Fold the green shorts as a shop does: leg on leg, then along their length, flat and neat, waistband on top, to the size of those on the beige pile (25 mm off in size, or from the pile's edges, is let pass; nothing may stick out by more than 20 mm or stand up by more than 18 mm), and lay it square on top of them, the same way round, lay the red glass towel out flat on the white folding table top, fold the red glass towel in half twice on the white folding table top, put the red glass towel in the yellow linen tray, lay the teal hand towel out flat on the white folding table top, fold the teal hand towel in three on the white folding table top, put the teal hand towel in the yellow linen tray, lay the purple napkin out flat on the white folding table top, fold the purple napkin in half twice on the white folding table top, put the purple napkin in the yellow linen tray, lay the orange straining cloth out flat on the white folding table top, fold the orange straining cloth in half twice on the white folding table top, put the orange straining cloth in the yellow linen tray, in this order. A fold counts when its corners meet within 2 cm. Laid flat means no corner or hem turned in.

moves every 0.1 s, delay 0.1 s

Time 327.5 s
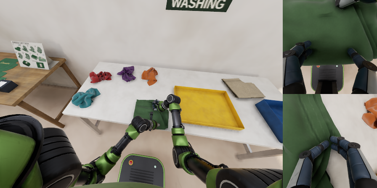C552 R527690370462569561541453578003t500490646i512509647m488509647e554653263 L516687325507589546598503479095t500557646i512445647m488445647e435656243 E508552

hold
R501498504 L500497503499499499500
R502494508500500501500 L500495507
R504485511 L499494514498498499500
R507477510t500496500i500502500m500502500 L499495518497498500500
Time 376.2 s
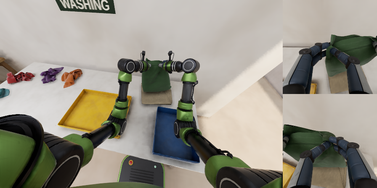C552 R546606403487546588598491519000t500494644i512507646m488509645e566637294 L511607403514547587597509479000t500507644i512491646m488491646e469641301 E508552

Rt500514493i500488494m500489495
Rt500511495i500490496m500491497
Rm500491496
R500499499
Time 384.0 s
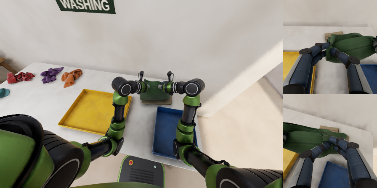C552 R542619365488562577597492521000t500494643i512506646m488509646e564651272 L508619365513563577597508477000t500506644i512492645m488492646e465653279 E508552

R500480530508500501500 L501482531508500499500
R500480529508500501500 L501482531508500498500
R501480529508500501500t500524485i500479489m500480490 L501482530508500498500t500475485i500520490m500520490
R501481530508500501500t500522487i500481490m500482491 L501482530508500499500t500480489i500516493m500516493
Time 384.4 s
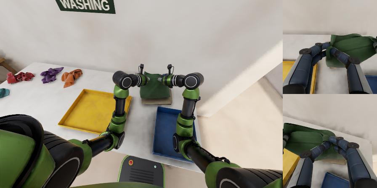C552 R543612376488555583598491520000t500494643i512506646m488509646e564648279 L508613377514555582597509478000t500506644i512492645m488492646e466650286 E508552

R500480531507500501500t500516491i500486493m500487494 L501481530507500499500t500486493i500511495m500511495
R500481531506500501500t500511495i500490496m500491497 L501481531506500499500t500488494i500509496m500509496
R500480530506500501500t500513494i500489495m500490496 L501480531505500499500
R501480530505500501500t500512494i500490495m500491496 L501480531505500499500i500510496
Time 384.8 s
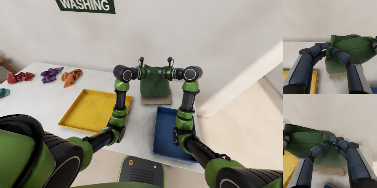C552 R543606387487548587598491520000t500494644i512507646m488510646e565644286 L509606388514548586597509479000t500507644i512491646m488491646e467647293 E508552

R501479530505500501500 L501480530505500499500
R501479530505500500500 L501480530505500499500
R501480530505500500500t500513493i500488494m500489495 L501480530505500499500
R501480529505500501500i500488495 L501480531505500499500
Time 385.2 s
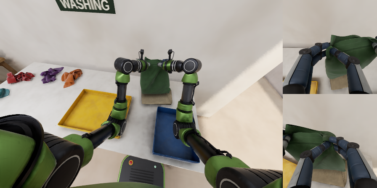C552 R543599398486543589598491519000t500494644i512507646m488510646e565638293 L509599399515543589597510479000t500507644i512491646m488491646e468642301 E508552

R500479529505500501500 L501479530505500499500
R500478529505500501500t500513494 L501479529505500499500
R500477529505500500500t500512494i500489495m500490496 L500478528504500499500
R501477528504500500500t500515493i500487494m500488495 L500477528504500499500
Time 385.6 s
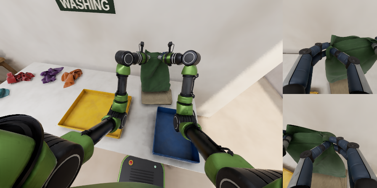C552 R543592409486538591598491519000t500494644i512507646m488510646e565632300 L509592410515538591597510480000t500507644i512491646m488491646e469636308 E508552

R500477528504500501500t500517490i500485492m500486493 L500476528504500500500
R500477528504500501500t500520488i500482491m500483492 L501476528505500500500
R500478529504500501500t500523486i500480489m500481491 L501477529
R500479528504500500500t500520488i500483491m500484492 L501479528503500499500
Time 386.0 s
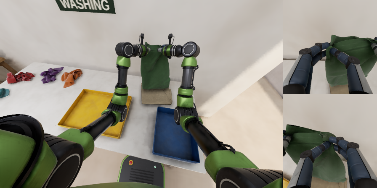C552 R543584420486534593598490519000t500494644i512507646m488510646e566624307 L510585421515534593597511480000t500507644i512491646m488491646e470629316 E508552

R500483524t500522487i500480490m500481491 L500483524503500499500
R500487518502500500500t500525484i500478488m500479489 L500487518
R500491510t500526483i500477487m500478489 L499491510
hold
